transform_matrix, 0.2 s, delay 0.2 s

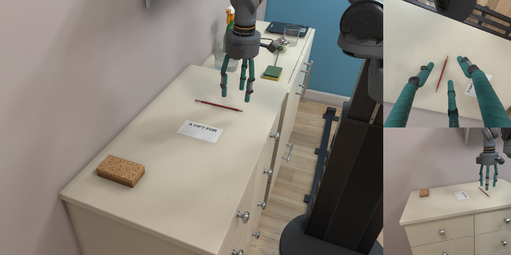R 49 -458 74, 1 0 -100, 50 86 0, 73. Camera 968 -216 622, -74 -32 -59, -40 91 0
matrix: -0.864 0.503 0.006 0.049 0.503 0.864 -0.002 -0.458 -0.006 0.001 -1.000 0.074; gripper: 0.073

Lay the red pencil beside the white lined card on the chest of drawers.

matrix: -0.865 0.502 0.005 0.050 0.502 0.865 0.009 -0.387 0.000 0.011 -1.000 0.107; gripper: 0.080
